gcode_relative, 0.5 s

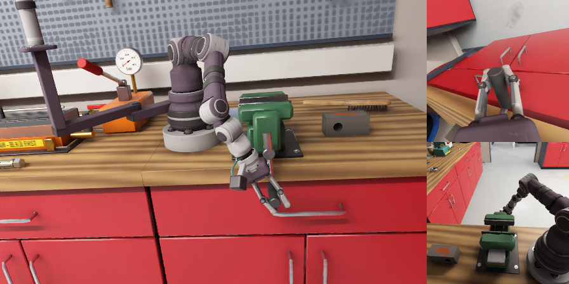R 342 -45 835, 33 33 -88, -63 -63 -47, 20. Camera 716 -488 1201, -74 57 -36, 64 76 -9

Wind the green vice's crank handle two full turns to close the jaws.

G91 G1 X-44.2 Y-43.1 Z61.7 A0.0 B0.0 C0.0 S0.5
